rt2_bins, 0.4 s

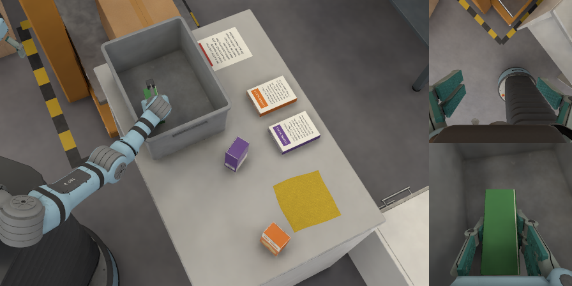R 611 -255 804, 45 33 -83, 58 -81 0, 44. L 552 212 965, 0 0 -100, 0 -100 0, 120. Camera -115 -686 2281, 40 12 -91, 32 -95 2

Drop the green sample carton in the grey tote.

0 128 128 123 128 128 128 170 128 128 123 128 128 128 0
